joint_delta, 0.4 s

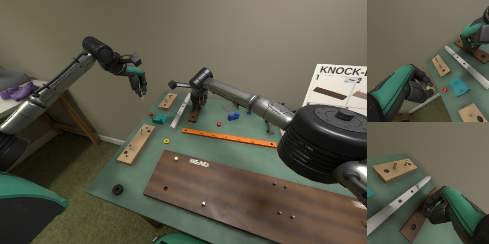R joints 91 -12 -90 40 -121 57 -134, 651 147 36, 0 0 -100, 97 25 0, 1, tips 16 41 124, 21 53 125, 3 60 126, -12 52 122, -28 54 109. L joints 52 65 -27 103 62 -79 23, 558 363 141, 0 0 -100, -100 1 0, 5, tips 15 -37 124, 21 -56 125, 4 -57 125, -12 -51 121, -28 -53 109. Torso joints 229. Base. Head 18 36. Camera 145 27 434, 68 25 -69, 31 -95 -4

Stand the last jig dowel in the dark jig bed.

R509503505505505509497499t499500499i500502501m501495498r500500500l500500500 L500500500500500500500496t500497499i500500500m501502499r500500500l500500500 B500500500
